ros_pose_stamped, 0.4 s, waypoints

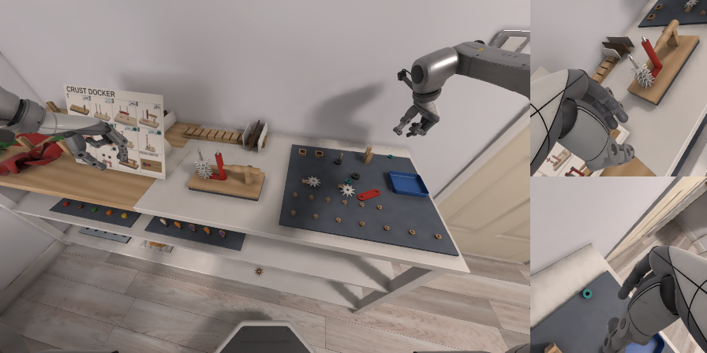R 723 -500 143, -3 24 -97, 12 -96 -24, 16, tips 16 28 122, 17 73 124, 7 47 80, -11 43 71. L 511 406 204, 0 0 -100, -78 62 0, 30, tips 15 -28 135, 26 -74 136, 7 -74 135, -11 -44 71. Base. Head 0 46. Camera 135 1 531, 70 0 -72, 0 -100 0
right_pose: {position: {x: 0.7230, y: -0.4998, z: 0.1434}, orientation: {x: -0.991, y: -0.060, z: 0.008, w: 0.123}}
right_gripper: {position: 0.0156}
right_thumb: {thumb_x: 0.0160, thumb_y: 0.0282, thumb_z: 0.1220}
right_index: {index_x: 0.0174, index_y: 0.0730, index_z: 0.1238}
right_middle: {middle_x: 0.0069, middle_y: 0.0469, middle_z: 0.0802}
right_ring: {ring_x: -0.0108, ring_y: 0.0430, ring_z: 0.0711}
left_pose: {position: {x: 0.5106, y: 0.4059, z: 0.2040}, orientation: {x: -0.434, y: 0.901, z: -0.002, w: 0.000}}
left_gripper: {position: 0.0299}
left_thumb: {thumb_x: 0.0147, thumb_y: -0.0276, thumb_z: 0.1347}
left_index: {index_x: 0.0255, index_y: -0.0737, index_z: 0.1359}
left_middle: {middle_x: 0.0067, middle_y: -0.0735, middle_z: 0.1354}
left_ring: {ring_x: -0.0109, ring_y: -0.0437, ring_z: 0.0710}
base: {forward: 0.0000, left: 0.0000, turn_left: 0.000}
head: {pan: 0.002, tilt: 0.797}

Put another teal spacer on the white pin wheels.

right_pose: {position: {x: 0.7525, y: -0.5283, z: 0.0550}, orientation: {x: -0.991, y: -0.061, z: 0.005, w: 0.119}}
right_thumb: {thumb_x: 0.0155, thumb_y: 0.0281, thumb_z: 0.1220}
right_index: {index_x: 0.0170, index_y: 0.0731, index_z: 0.1238}
right_middle: {middle_x: 0.0069, middle_y: 0.0469, middle_z: 0.0798}
right_ring: {ring_x: -0.0108, ring_y: 0.0430, ring_z: 0.0705}
left_pose: {position: {x: 0.5109, y: 0.4058, z: 0.2038}, orientation: {x: -0.434, y: 0.901, z: -0.002, w: 0.000}}
left_gripper: {position: 0.0298}
left_thumb: {thumb_x: 0.0149, thumb_y: -0.0276, thumb_z: 0.1347}
left_ring: {ring_x: -0.0109, ring_y: -0.0438, ring_z: 0.0710}
base: {forward: 0.0001, left: 0.0002, turn_left: 0.000}
head: {pan: 0.003, tilt: 0.797}
